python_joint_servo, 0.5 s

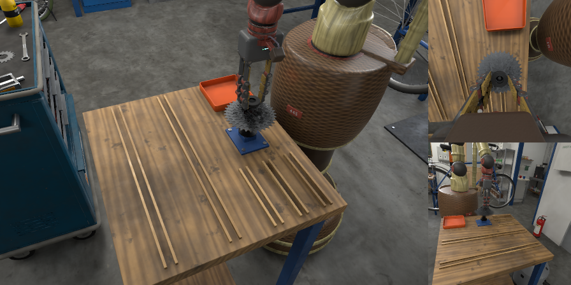R joints 1 -6 36 113 0 37 112, 440 -7 156, 0 0 -100, -92 39 0, 41. Torso joints 255. Base. Camera 1000 391 668, -51 -48 -71, -71 71 3
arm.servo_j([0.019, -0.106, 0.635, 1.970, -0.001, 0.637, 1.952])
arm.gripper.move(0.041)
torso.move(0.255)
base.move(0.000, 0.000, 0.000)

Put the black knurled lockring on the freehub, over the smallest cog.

arm.servo_j([0.019, -0.100, 0.634, 1.964, -0.005, 0.642, 2.867])
arm.gripper.move(0.056)
